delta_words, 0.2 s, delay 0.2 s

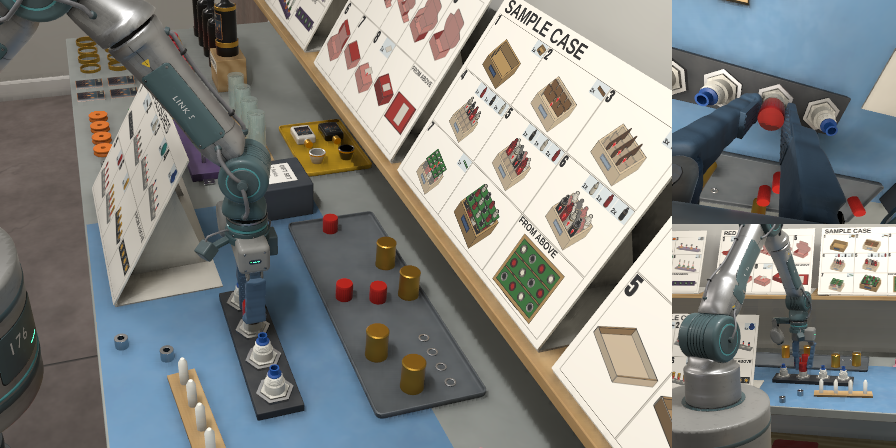R -124 822 1028, -1 100 0, -28 0 96, 29. Base. Camera 881, 1 54 84, 100 -2 0

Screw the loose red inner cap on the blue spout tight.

R right 13 down 1 near 3 cw 51 close 29 B500500500
